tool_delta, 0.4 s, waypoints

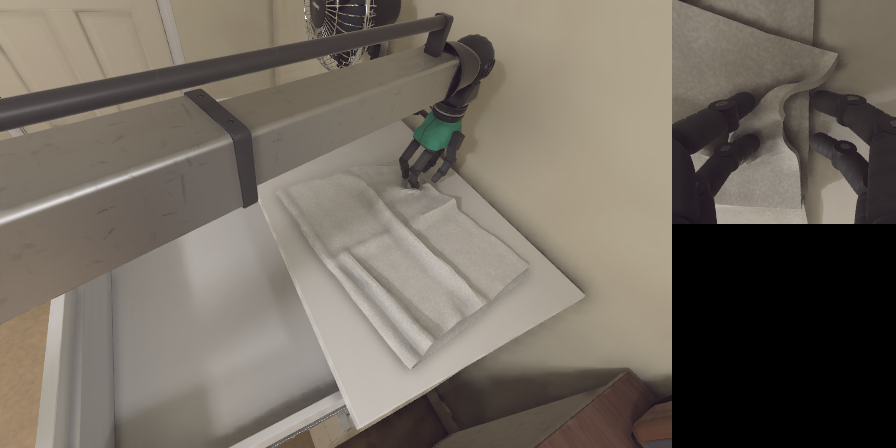R 243 415 529, 1 100 1, 87 -1 50, 40, tips 19 -28 146, 18 28 146, -18 28 146, -18 -28 147. Camera 602, 9 75 66, 99 -12 0

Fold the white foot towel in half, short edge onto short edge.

R500501446500500500499t500500500i500500500m500500500r500500500
